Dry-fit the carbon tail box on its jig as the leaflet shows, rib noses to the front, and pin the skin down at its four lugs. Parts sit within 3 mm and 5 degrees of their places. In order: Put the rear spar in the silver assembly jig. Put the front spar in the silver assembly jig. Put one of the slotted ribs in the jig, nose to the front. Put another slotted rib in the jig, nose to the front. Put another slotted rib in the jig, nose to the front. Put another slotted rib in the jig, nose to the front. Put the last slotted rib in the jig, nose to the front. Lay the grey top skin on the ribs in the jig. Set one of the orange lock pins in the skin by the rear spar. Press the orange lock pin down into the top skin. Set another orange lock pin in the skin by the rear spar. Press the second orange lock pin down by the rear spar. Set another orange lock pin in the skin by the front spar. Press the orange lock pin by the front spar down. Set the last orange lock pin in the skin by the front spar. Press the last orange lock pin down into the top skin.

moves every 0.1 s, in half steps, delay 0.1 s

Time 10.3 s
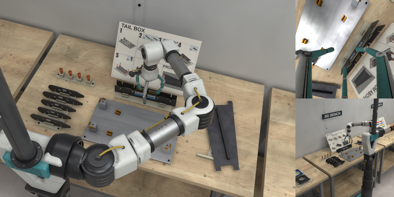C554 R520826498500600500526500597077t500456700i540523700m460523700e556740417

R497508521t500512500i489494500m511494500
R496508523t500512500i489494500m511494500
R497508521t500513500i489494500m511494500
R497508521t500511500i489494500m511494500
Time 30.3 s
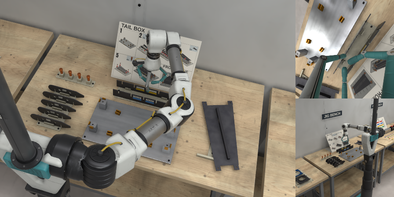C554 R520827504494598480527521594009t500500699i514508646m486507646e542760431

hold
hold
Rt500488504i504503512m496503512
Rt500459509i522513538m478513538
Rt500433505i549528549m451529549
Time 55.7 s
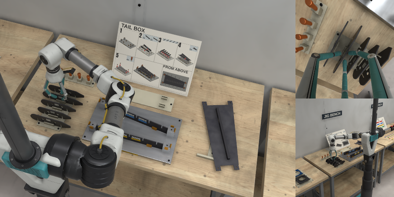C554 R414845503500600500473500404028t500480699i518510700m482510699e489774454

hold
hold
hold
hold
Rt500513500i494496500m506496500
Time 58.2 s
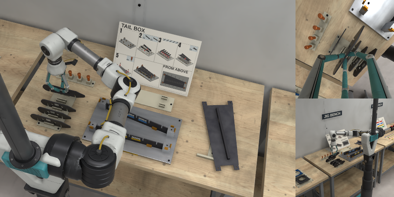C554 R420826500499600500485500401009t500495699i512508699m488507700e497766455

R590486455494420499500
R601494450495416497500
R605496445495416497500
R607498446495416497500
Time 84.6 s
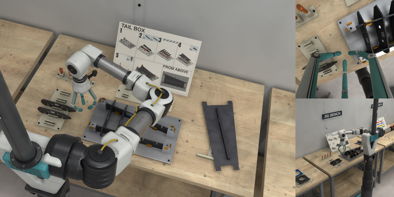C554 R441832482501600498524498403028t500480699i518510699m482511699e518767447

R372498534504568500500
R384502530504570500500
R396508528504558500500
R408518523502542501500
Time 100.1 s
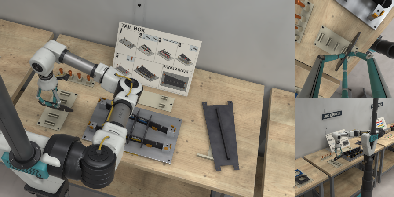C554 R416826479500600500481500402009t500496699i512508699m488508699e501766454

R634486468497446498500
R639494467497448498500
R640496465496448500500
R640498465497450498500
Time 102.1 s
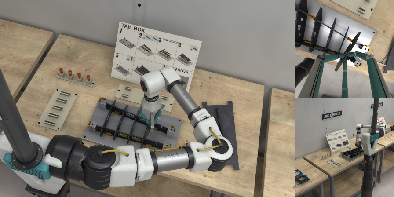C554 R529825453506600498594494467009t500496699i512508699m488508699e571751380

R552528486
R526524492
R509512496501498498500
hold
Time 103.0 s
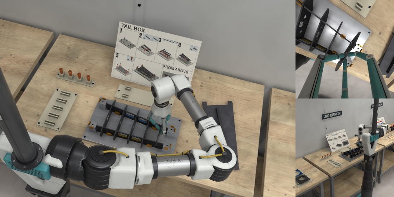C554 R534829452506600498596494472009t500496699i512508699m488508699e571751374

R496508495
R497512498
R497514498
R497520498
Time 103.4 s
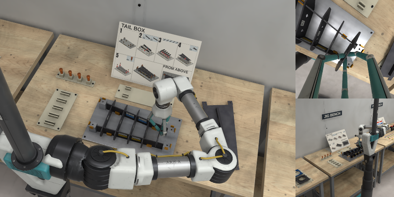C554 R534831451504600498596496473009t500496699i512508699m488508699e571751374

R497524498
R498530499
R498532499
R498534499
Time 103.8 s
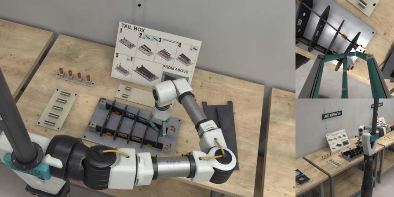C554 R534835451504600498596496473009t500496699i512508699m488508699e571753374

R497534498
R497530498
R497526501
R497522501
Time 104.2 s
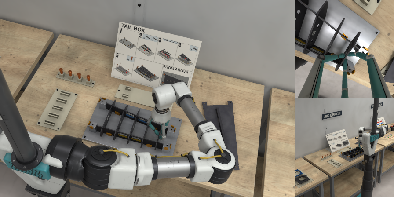C554 R534841451504600498596496474009t500496699i512508699m488508699e571754374

R498518499
hold
R498504499
hold
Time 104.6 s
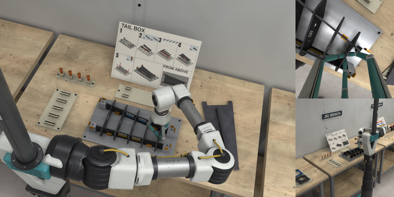C554 R534844451504600498596496474009t500496699i511508699m488508699e571755375

hold
Rt500501500i500499500m500499500
Rt500499500i500500501m501500500
Ri501500500m499500500
Rt500499500i502500500m498500500
Rt500499500i503501500m497501500
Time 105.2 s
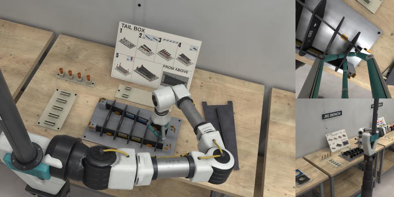C554 R534844451504600498596496473012t500494699i512509699m488509699e571755375

Rt500498500i504501500m497501500
Rt500486500i508504500m492504500
Rt500482500i512506500m488506500
Rt500484500i511505500
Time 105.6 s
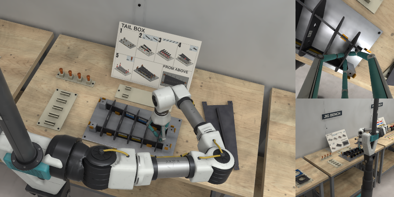C554 R534844451504600498596496474027t500484699i518512699m481511699e571755375

Rt500492500i506502500
Ri501500500m498501500
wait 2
R499498497
R501488498
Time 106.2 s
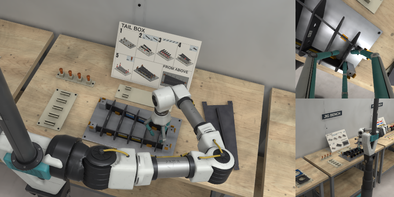C554 R534844451504600498596496474045t500472699i525515699m475515699e571755375

R499468497
R515448502i499500500e506478482
R541434505500496500500i499499500m501499500e507468476
R578440513500492500500
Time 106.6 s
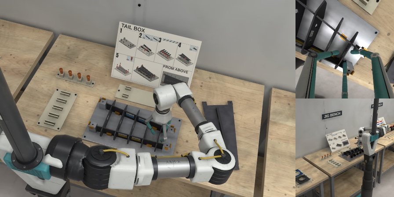C554 R537838452504600499596496474045t500472699i525515699m474515699e571753373

R610458517501486503500
R633476521501482503500
R644488523501480503500
R648492523502480501500
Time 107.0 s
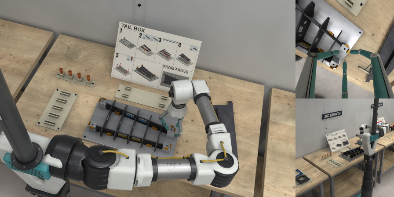C554 R556833455502600499598498482044t500472699i525514699m475514699e572750369

R648494523502480501500
R648496523502480501500
R648498523502480501500
R648498523502480501500
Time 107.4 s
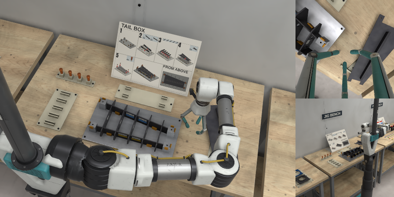C554 R580833459500600499600500493044t500472699i525514699m475514699e572750371

R648498523501480498500
R642506522501480498500
R631520520501482498500
R605536514501486498500
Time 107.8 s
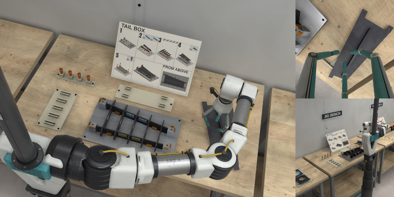C554 R606835463499600500600501505044t500472699i525514699m475514699e571752380

R567548508
R531546502
hold
hold
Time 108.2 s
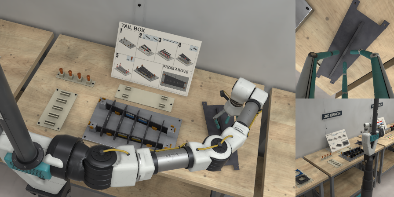C554 R612842464500600500600500507044t500472699i525514699m475514699e569755386

R497502498
hold
hold
hold
hold
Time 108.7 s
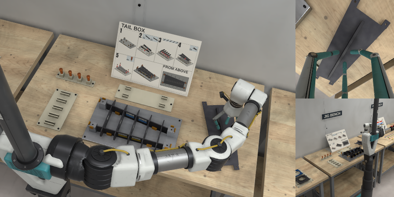C554 R612842464500600500600500507044t500472699i525514699m475514699e569755386

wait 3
R495510497
R495524497
R493536496
R490536497
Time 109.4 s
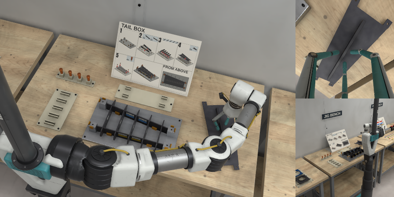C554 R612845464500600500600500507044t500472699i525514699m475514699e569757386

R489526496
hold
hold
hold
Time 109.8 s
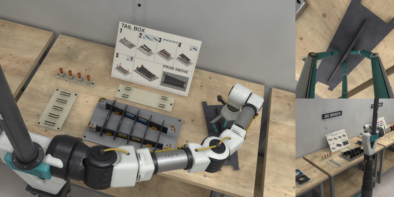C554 R611849464500600500600500507044t500472699i525514699m475514699e568758386

hold
Rt500512500i493496500m508496500
Rt500512501
Rt500512501i494496500
Rt500509500i493496500m505496500
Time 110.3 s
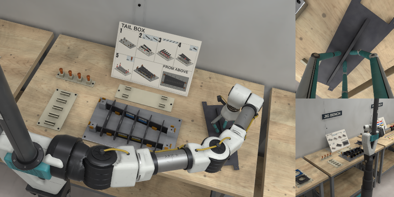C554 R611849463500600500600500507028t500483700i519511699m482511699e568758386

R497496498i493496500
Rt500505499i493496499m503496500
Rt500508498i496496499m502496500
Rt500511497i499496498m501496499
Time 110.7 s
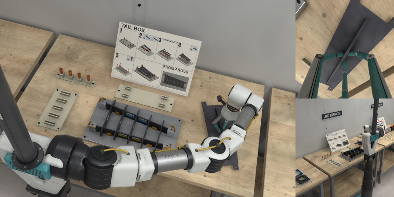C554 R611849463500600500600500507019t500489700i515510700m484510700e568758386

Rt500513497i501496498m500496499
Rt500514496i504496497m499496498
Rt500515494i505495497m498496497
hold
hold
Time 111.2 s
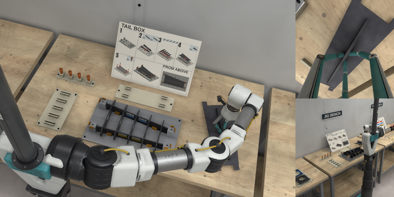C554 R611849463500600500600500507021t500493699i517513697m483513698e568758386

hold
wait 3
R497492498
hold
hold
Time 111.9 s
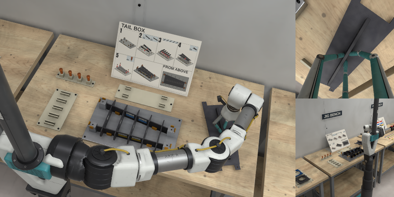C554 R611849463500600500600500507021t500493699i517513697m483513698e568758386

hold
R497482498
R497466498
R497438498
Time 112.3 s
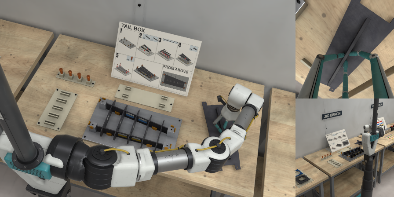C554 R611848463500600500600500507021t500493699i517513697m483513698e569757385

R492416498
R473396498
R448392498500496500500e511458474
R419412497500480500500
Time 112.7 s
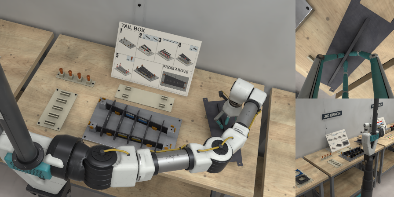C554 R610836464500600500600500508021t500493699i517513697m483513698e570752382

R394442496500462500500
R373470496499452502500
R360486495499450502500
R350492496499450502500
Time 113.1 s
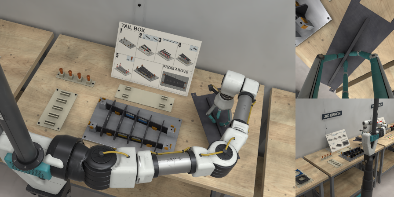C554 R594827464501600500596499526021t500493699i517513697m483513698e571749376

R345494496499452502500
R342494497499452502500
R342494497499452502500
R343494495499450502500
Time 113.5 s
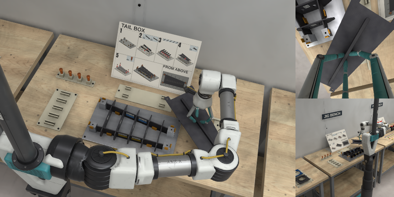C554 R570827464501600500586499551021t500493699i517513697m483513698e572749375

R343494495499450502500
R343496495499450502500e496508528
R345496496500452500500e492504542
R345496496500452500500
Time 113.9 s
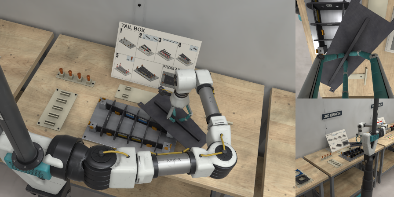C554 R545827464500600500569500572021t500493699i517513697m483513698e571751380

R345496496499452502500
R345496496501450503500
R350496496501450503500
R366500497500454500500
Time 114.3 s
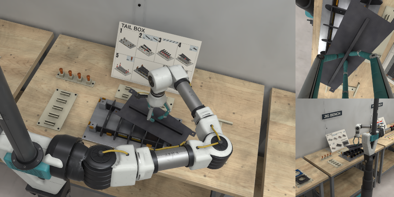C554 R518827464500600500544500590021t500493699i517513697m483513698e568753390

R386508497500460500500
R417520496500474500500
R445530496
R470526496
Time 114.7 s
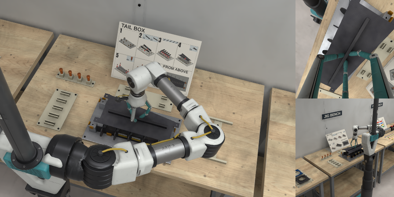C554 R503830464500600500528500596021t500493699i517512697m483514698e564756400

hold
hold
hold
hold
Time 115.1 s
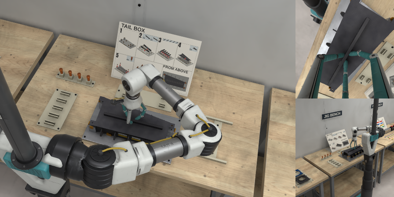C554 R502833463500600500528500596021t500493699i517513697m483513698e564757400

hold
hold
R498496499
R498498499
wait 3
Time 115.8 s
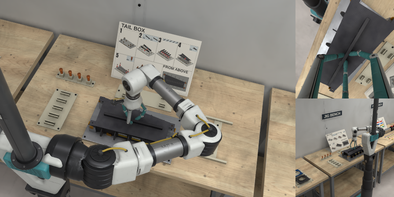C554 R502833464500600500528500596021t500493699i517513697m483513698e564757400

R497496498493502500500
R499498497486504504500
R498500499487506502500
R498504499
R497508498496502500500
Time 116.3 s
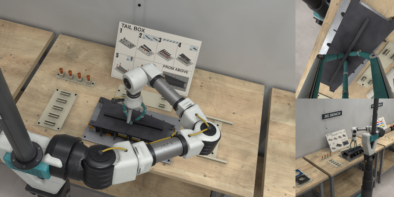C554 R502833463499600495530506595021t500493699i517513697m483513698e563758402

R498508496
R497510498
R497512498
R497512498
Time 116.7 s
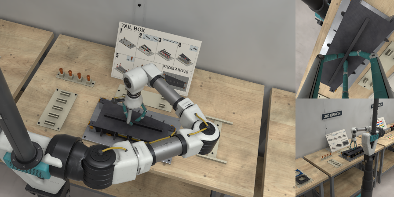C554 R502835463499600493530507595021t500493699i517513697m483513698e563759403

R497510498
hold
hold
R498500499
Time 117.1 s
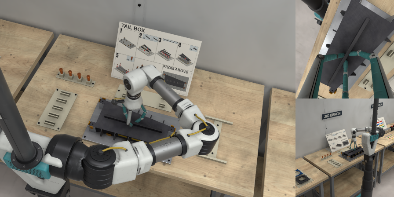C554 R502837463499600493530507595021t500493699i517512697m483513698e562759403

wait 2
R498502499t500499500i500499501m500498501
Rt500501500i500500501m500500501
Rt500499500i501501500m499501500
Ri502501499m498501499
Rt500499499i503501499m497501499
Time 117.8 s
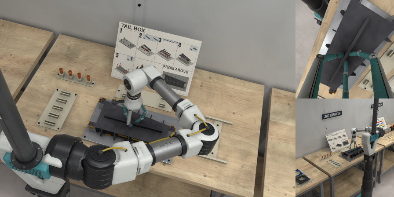C554 R502838463499600493530507595023t500491699i518514697m483515698e562760402

Rt500498500i503501500m496501500
Rt500487500i509503501m491503501
Rt500484500i508503502m490503502
Rt500488500i506502502m489503502
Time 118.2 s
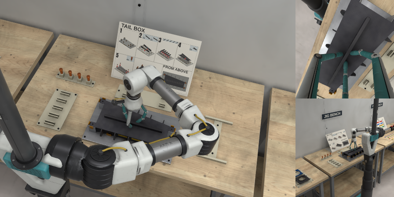C554 R502838463499600493530507595041t500479699i525516697m476517698e562760402

Ri504501502m491502502
Ri504500502m492501502
R499500502i504501502m494501502
R499492502i504501501
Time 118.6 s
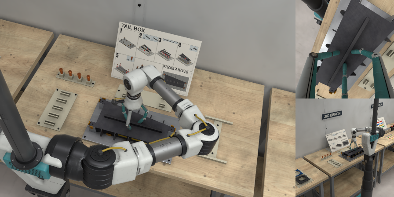C554 R502837463499600494530507595050t500474699i527516699m469517700e562759402

R499476502i504501501
R499454502i503501501
R497428501i498499500m503499499
R497418498i496498499m506498499
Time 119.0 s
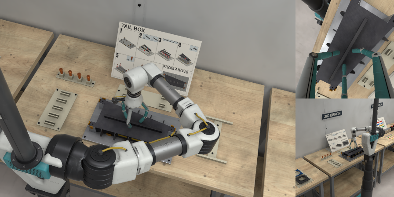C554 R503830464499600493530507595052t500474699i530516700m467518700e563758403

R497422498i495498499m507498499e508464498
R497442498500500500500i495498500m506498500
Ri496498500m505498500
Ri497498500m504497500
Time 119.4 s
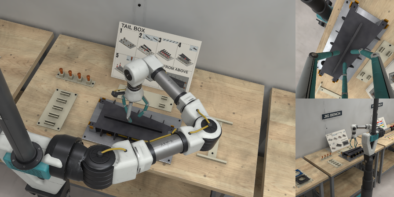C554 R502822464499600494530506595043t500474699i525514700m474515700e563753403

Rm503498500
hold
R497496498
hold
B500504500
B500514500
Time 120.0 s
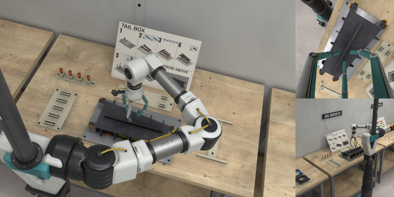C554 R502821464498600494530507595040t500474699i523513700m477513700e563753404

B500529500
B501543500
B501553500
B501557499
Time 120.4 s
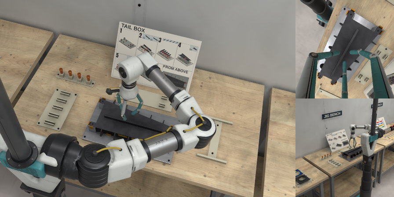C554 R490821467498600494530507595040t500474699i523513700m477513700e546753411

B500556499
B500549500
B500537500
B501523500
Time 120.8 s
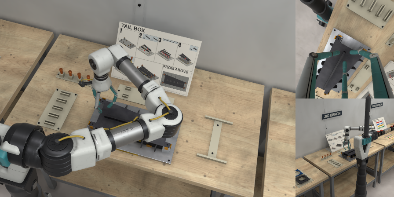C554 R464821475499600493530506595040t500474699i523513700m477513700e525752415

B500509500
hold
hold
hold
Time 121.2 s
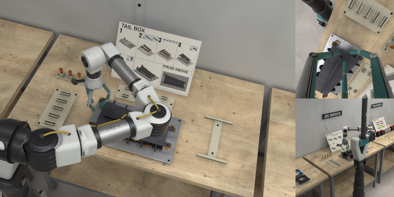C554 R463821475499600494530507595040t500474699i523513700m477513700e524752413

hold
hold
hold
hold
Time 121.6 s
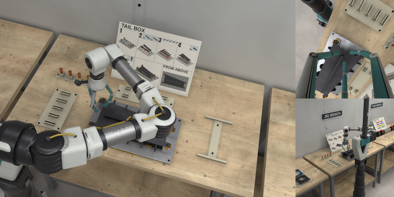C554 R463821475498600494530507595040t500474699i523513700m477513700e523753415

hold
hold
hold
R492498514500502500500t500504500i495498500m505497500 B500500500
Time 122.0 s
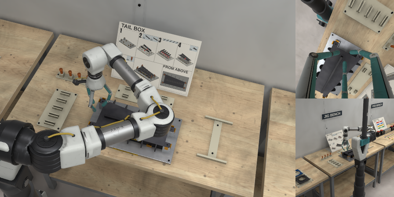C554 R462821475499600494530507595040t500474699i523513700m477513700e523752415

R485500533501506498500
R477502560503510499500t500504500i496498500
R470504584503514499500t500507498i491495497m509495497
R465504605505518499500t500501500i499499500m501500500
